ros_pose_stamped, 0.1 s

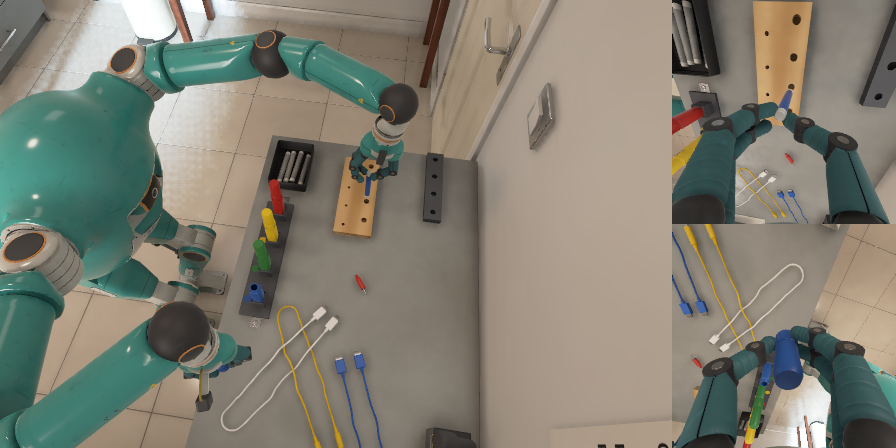R 439 -337 193, 0 0 -100, -94 -34 0, 16, tips 0 -16 145, 12 15 145, -12 18 146. L 646 123 144, -12 0 -99, 99 0 -12, 7, tips 0 7 142, 12 -14 145, -12 -21 146. Base. Camera 639 -433 948, -6 46 -89, 99 15 2
right_pose: {position: {x: 0.4385, y: -0.3373, z: 0.1925}, orientation: {x: -0.818, y: 0.576, z: 0.001, w: 0.001}}
right_gripper: {position: 0.0156}
right_thumb: {thumb_x: 0.0000, thumb_y: -0.0165, thumb_z: 0.1448}
right_index: {index_x: 0.0115, index_y: 0.0149, index_z: 0.1455}
right_middle: {middle_x: -0.0115, middle_y: 0.0176, middle_z: 0.1459}
left_pose: {position: {x: 0.6464, y: 0.1232, z: 0.1441}, orientation: {x: -0.704, y: -0.708, z: 0.045, w: 0.042}}
left_gripper: {position: 0.0075}
left_thumb: {thumb_x: 0.0000, thumb_y: 0.0068, thumb_z: 0.1425}
left_index: {index_x: 0.0115, index_y: -0.0144, index_z: 0.1448}
left_middle: {middle_x: -0.0115, middle_y: -0.0210, middle_z: 0.1465}
base: {forward: 0.0000, left: 0.0000, turn_left: 0.000}

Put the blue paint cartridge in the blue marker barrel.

right_pose: {position: {x: 0.4385, y: -0.3371, z: 0.1927}, orientation: {x: -0.818, y: 0.576, z: 0.001, w: 0.001}}
right_gripper: {position: 0.0005}
right_thumb: {thumb_x: 0.0000, thumb_y: -0.0013, thumb_z: 0.1387}
right_index: {index_x: 0.0115, index_y: 0.0080, index_z: 0.1428}
right_middle: {middle_x: -0.0115, middle_y: -0.0001, middle_z: 0.1381}
left_pose: {position: {x: 0.6316, y: 0.1192, z: 0.1652}, orientation: {x: -0.704, y: -0.708, z: 0.045, w: 0.046}}
left_gripper: {position: 0.0000}
left_thumb: {thumb_x: 0.0000, thumb_y: -0.0021, thumb_z: 0.1383}
left_index: {index_x: 0.0115, index_y: -0.0031, index_z: 0.1404}
left_middle: {middle_x: -0.0115, middle_y: -0.0203, middle_z: 0.1464}
base: {forward: 0.0000, left: 0.0001, turn_left: 0.000}
